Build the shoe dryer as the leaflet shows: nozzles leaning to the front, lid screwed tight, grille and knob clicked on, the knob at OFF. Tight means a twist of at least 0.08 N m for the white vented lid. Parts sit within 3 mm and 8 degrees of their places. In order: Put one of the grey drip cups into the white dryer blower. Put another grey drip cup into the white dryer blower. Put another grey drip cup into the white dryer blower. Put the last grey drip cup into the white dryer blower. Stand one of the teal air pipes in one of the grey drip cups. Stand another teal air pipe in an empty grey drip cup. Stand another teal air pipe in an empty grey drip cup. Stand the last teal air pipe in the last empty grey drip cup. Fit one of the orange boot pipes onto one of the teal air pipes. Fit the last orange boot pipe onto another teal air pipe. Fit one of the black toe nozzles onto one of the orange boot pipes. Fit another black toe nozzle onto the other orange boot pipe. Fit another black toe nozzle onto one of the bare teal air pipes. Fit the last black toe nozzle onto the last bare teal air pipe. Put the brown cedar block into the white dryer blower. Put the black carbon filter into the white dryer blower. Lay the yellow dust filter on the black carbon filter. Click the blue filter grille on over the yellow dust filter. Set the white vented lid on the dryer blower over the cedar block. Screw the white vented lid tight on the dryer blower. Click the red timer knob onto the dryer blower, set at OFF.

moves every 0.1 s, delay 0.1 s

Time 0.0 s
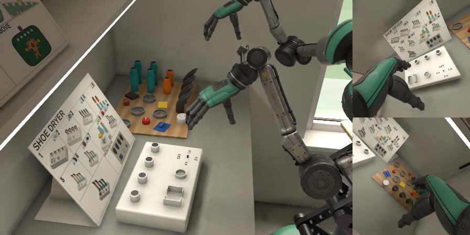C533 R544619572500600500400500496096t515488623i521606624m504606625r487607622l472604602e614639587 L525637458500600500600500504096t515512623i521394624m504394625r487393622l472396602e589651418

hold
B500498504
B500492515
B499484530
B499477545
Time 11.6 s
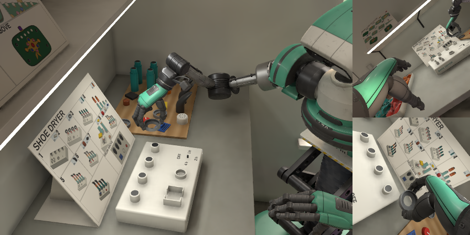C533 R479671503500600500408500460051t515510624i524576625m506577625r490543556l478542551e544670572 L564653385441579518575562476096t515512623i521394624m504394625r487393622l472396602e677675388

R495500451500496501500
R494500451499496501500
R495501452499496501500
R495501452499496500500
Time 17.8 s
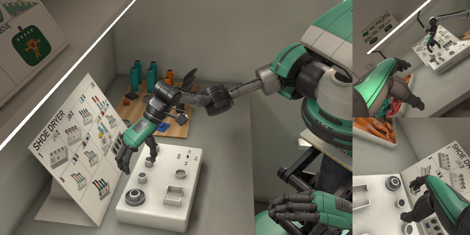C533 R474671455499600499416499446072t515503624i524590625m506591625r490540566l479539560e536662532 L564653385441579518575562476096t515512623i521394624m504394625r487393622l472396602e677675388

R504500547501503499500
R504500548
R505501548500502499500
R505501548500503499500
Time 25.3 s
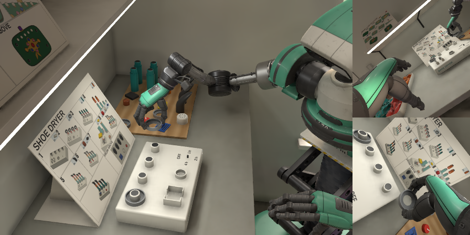C533 R480671505501600501407501463051t515511624i524578625m506577625r490542556l478542551e545668575 L564653385441579518575562476096t515512623i521394624m504394625r487393622l472396602e677675388

R497500452499498501500
R496501452499498501500
R495500451
R495500450500498500500
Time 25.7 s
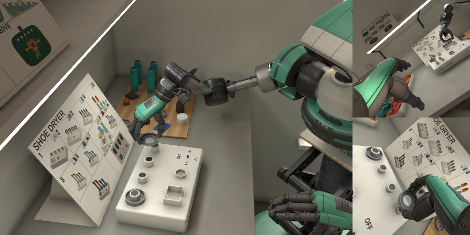C533 R478671484501600500408500460051t515511624i524578625m506577625r490542556l478542551e539668557 L564653385441579518575562476096t515512623i521394624m504394625r487393622l472396602e677675388

R495500450
R495500451499498501500
R495501453
R496506460499499501500
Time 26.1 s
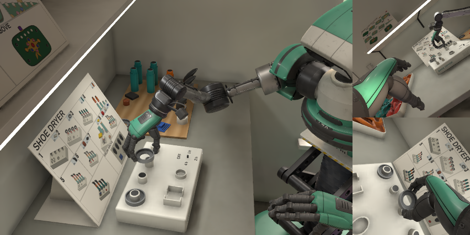C533 R476671463501600500409501458051t515511624i524578625m506577625r490542556l478542551e536665539 L564653385441579518575562476096t515512623i521394624m504394625r487393622l472396602e677675388

R498510470500499501500
R499512484
R500512495
R500508501499500500500
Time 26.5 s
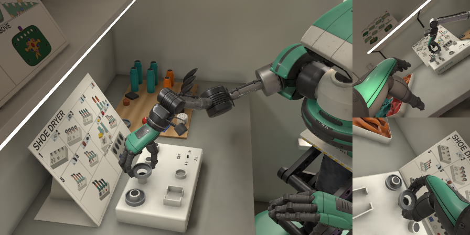C533 R475675452500600501410500457051t515511624i524578625m506577625r490542556l478542551e537663529 L564654385441579518575562476096t515512623i521394624m504394625r487393622l472396602e677675388

hold
hold
hold
R500500501
R500500503
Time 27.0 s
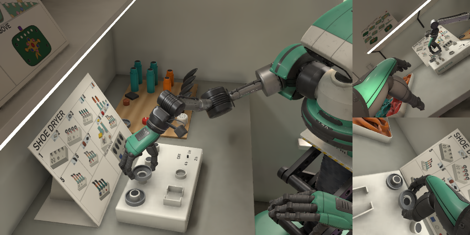C533 R475677452500600500410500457051t515511624i524578625m506577625r490542556l478542551e537664529 L564653385441579518575562476096t515512623i521394624m504394625r487393622l472396602e677675388

R500501503
R500503502
R500505501t500519498r500501500
R500505501
